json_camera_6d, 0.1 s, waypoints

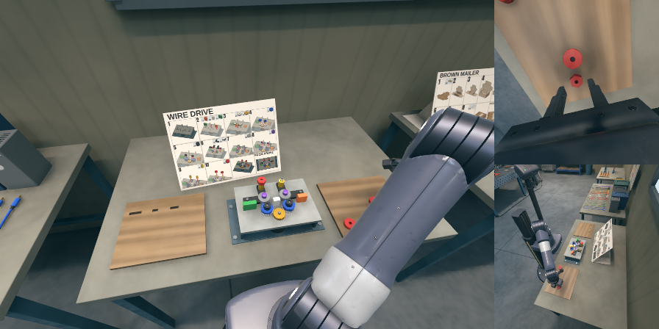R 520 102 748, 0 70 72, -15 -71 69, 44. Base. Head -10 46. Camera 677, 0 -70 -72
{"arm": {"position": [0.520, 0.102, 0.748], "rotation": [-0.989, 0.108, -0.103, -0.149, -0.710, 0.688], "gripper": 0.044}, "base": [0.000, 0.000, 0.000], "head": [-0.170, 0.802]}

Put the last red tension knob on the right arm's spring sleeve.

{"arm": {"position": [0.521, 0.123, 0.769], "rotation": [-0.989, 0.109, -0.099, -0.147, -0.711, 0.687], "gripper": 0.043}, "base": [0.000, 0.000, 0.000], "head": [-0.176, 0.803]}
